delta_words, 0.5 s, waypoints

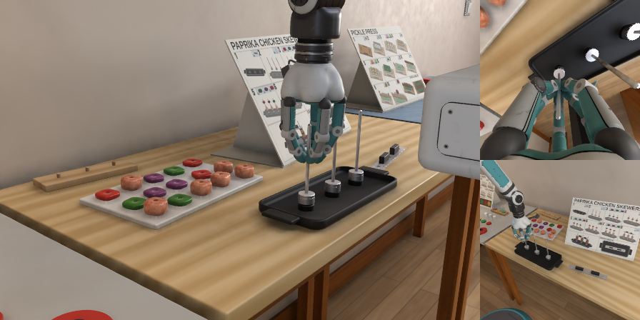R 115 230 811, 0 100 1, 81 1 -59, 8, tips 0 -11 147, 10 -1 146, 4 12 148, -9 8 146, -11 -5 146. Base. Camera 334, 0 29 96, 100 0 0

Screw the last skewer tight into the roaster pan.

R right 0 tipaway 0 open 17t500491500i509495501m507505499r497508501l492499500 B500500500
